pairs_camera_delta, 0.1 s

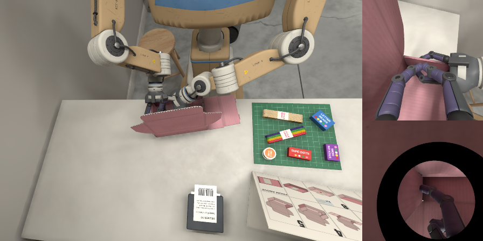R -102 22 800, 2 98 20, 99 2 -16, 3, tips 0 -20 148, 0 0 141. L -85 -22 745, -67 41 62, -30 -91 27, 0, tips 0 6 146, 0 -5 147. Base. Camera 1573, -15 -34 -93

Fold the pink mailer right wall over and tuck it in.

R: position x=+0 y=+0 z=+0 grip=-3 thumb thumb_x=+0 thumb_y=+13 thumb_z=-4 index index_x=+0 index_y=-11 index_z=-6 | L: position x=-12 y=+6 z=+2 rotation rx=+0.2 ry=+0.3 rz=-0.7 thumb thumb_x=+0 thumb_y=-15 thumb_z=-8 index index_x=+0 index_y=+23 index_z=-13 | base forward=+0 left=+0 turn_left=+0.0
